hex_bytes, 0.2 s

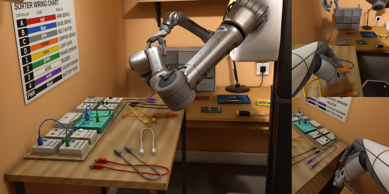R 45 343 1916, 6 94 -34, -98 0 -17, 10, tips 17 32 122, 18 70 123, 6 47 80, -11 44 71. L 65 439 1550, 53 85 9, 19 -1 -98, 0, tips 17 -39 134, 17 -62 135, 7 -49 68, -12 -46 60. Base. Camera 545, -1 28 96, 100 4 0

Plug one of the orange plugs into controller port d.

8067FE7FF800800800E668008008008008008008008008008008008007628036658D163C687FFC80D7997C08118677C0800800800800800800800800800
